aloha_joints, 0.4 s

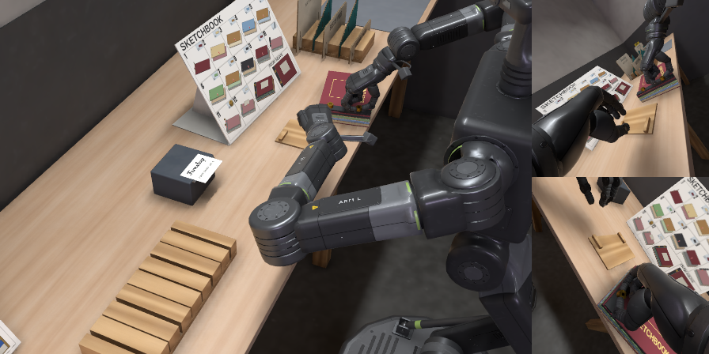R joints 72 88 -90 122 74 -37 8, 374 -335 39, -1 0 -100, 86 51 -1, 4, tips 17 34 106, 18 59 107, 6 45 63, -10 42 56, -22 42 51. L joints 72 26 -93 113 14 -32 61, 414 -128 97, 27 -46 -85, -42 74 -53, 15, tips 15 -32 125, 21 -62 125, 4 -62 125, -12 -63 122, -27 -65 109. Torso joints 314. Base. Camera 5 1027 1016, 33 -68 -66, -90 -43 0
[1.263, 0.452, -1.626, 1.974, 0.246, -0.564, 1.071, 0.16, 0.015, -0.032, 0.125, 0.021, -0.062, 0.125, 0.004, -0.062, 0.125, -0.012, -0.063, 0.122, -0.027, -0.065, 0.109, 1.255, 1.539, -1.573, 2.128, 1.298, -0.654, 0.134, 0.04, 0.017, 0.034, 0.106, 0.018, 0.059, 0.107, 0.006, 0.045, 0.063, -0.010, 0.042, 0.056, -0.022, 0.042, 0.051, 0.314, 0.000, 0.000, 0.000]

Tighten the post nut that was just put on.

[1.262, 0.453, -1.626, 1.975, 0.245, -0.564, 1.071, 0.16, 0.015, -0.032, 0.125, 0.021, -0.062, 0.125, 0.004, -0.062, 0.125, -0.012, -0.063, 0.122, -0.028, -0.065, 0.109, 1.250, 1.540, -1.572, 2.146, 1.238, -0.659, 0.219, 0.04, 0.017, 0.033, 0.106, 0.018, 0.061, 0.107, 0.006, 0.045, 0.063, -0.011, 0.042, 0.056, -0.021, 0.042, 0.051, 0.314, 0.000, 0.000, 0.000]
